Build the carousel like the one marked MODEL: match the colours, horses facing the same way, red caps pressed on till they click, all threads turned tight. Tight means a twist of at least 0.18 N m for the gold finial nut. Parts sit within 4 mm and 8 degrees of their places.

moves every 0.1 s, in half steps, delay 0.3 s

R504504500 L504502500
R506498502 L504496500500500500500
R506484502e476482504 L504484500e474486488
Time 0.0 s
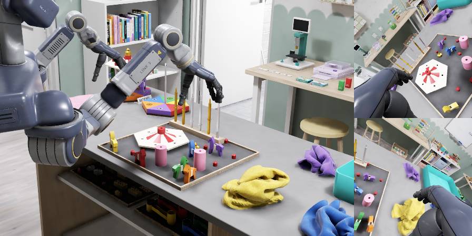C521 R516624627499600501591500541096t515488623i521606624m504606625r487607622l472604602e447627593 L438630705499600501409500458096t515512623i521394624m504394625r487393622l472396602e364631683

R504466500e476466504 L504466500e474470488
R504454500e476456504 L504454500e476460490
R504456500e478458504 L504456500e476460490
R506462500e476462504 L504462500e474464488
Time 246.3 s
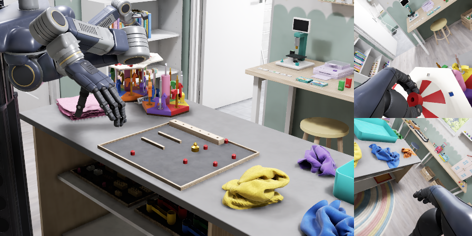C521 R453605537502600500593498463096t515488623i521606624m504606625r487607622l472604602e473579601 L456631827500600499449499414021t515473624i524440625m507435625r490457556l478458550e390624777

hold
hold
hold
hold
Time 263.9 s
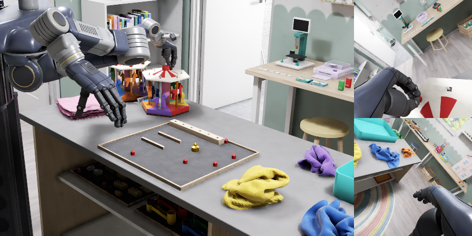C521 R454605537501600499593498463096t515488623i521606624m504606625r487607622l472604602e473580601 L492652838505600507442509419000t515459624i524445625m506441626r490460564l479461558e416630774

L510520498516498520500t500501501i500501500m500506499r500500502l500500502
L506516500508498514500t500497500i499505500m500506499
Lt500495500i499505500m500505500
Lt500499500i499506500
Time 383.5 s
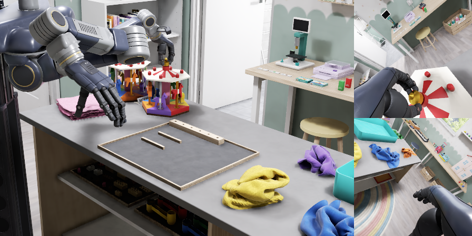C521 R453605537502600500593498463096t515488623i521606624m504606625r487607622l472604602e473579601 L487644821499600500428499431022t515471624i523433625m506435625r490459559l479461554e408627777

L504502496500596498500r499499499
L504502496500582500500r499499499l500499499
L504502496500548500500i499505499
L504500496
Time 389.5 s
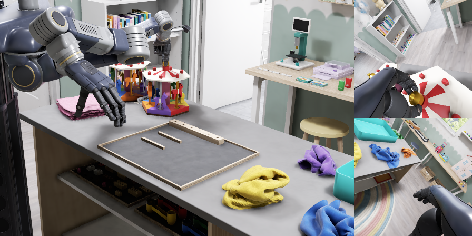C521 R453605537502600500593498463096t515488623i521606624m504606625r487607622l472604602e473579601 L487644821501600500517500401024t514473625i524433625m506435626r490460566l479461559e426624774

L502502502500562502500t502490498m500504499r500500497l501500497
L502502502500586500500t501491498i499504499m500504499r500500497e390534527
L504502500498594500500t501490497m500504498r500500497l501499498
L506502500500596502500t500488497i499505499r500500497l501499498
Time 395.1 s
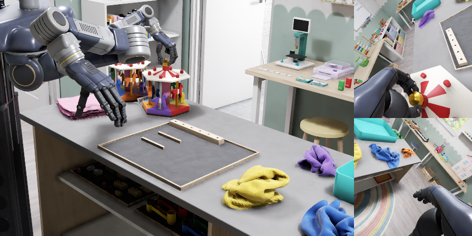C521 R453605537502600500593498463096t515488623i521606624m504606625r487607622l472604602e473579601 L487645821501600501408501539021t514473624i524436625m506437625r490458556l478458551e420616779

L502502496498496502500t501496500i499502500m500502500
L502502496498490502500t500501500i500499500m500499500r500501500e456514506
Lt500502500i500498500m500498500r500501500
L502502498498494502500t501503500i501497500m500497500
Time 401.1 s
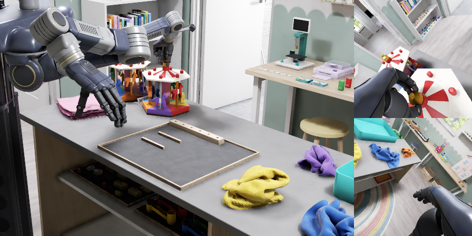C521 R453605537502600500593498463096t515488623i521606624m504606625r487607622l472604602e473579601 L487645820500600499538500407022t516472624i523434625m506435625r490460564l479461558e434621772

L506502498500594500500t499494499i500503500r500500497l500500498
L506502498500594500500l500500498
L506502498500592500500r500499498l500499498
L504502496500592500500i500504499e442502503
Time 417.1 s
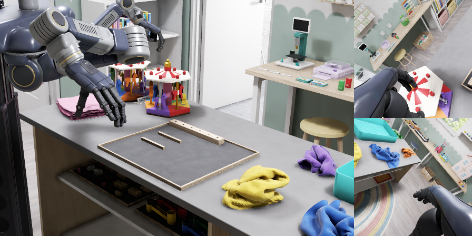C521 R453605537502600500593498463096t515488623i521606624m504606625r487607622l472604602e473579601 L472625800500600501408500461050t515486624i524421625m506421625r490459566l479461560e397626777

hold
hold
hold
hold
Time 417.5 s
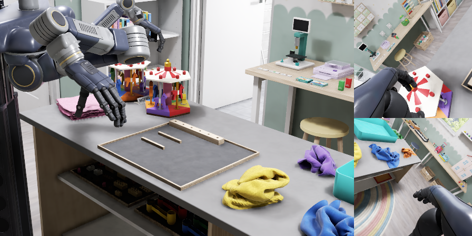C521 R453605537502600500593498463096t515488623i521606624m504606625r487607622l472604602e473579601 L472625800500600501408500461050t515486624i524421625m506421625r490459566l479461560e397626777

hold
hold
hold
hold
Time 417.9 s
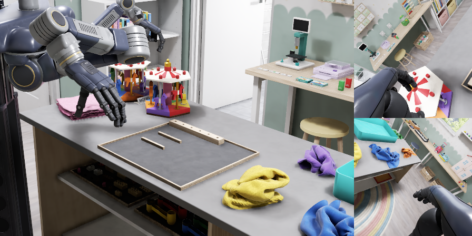C521 R453605537502600500593498463096t515488623i521606624m504606625r487607622l472604602e473579601 L472625800500600501408500461050t515486624i524421625m506421625r490459566l479461560e397626777

done
